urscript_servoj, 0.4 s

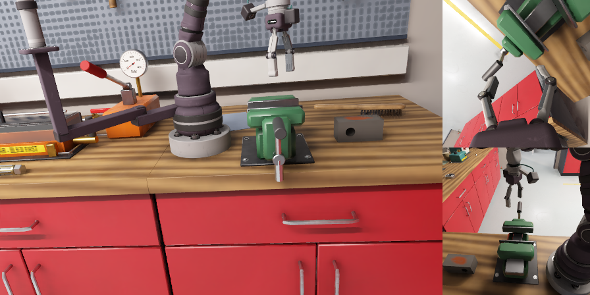R joints -13 15 -7 87 -3 74 -5, 272 31 1102, 6 -1 -100, -24 97 -3, 63. Camera 716 -488 1201, -74 57 -36, 64 76 -9
servoj([-0.2220, 0.2692, -0.1255, 1.5228, -0.0472, 1.2915, -0.0959])
rq_move(81)

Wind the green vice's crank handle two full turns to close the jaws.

servoj([-0.1957, 0.2257, -0.3897, 1.7781, -0.2850, 0.8670, -1.0573])
rq_move(127)
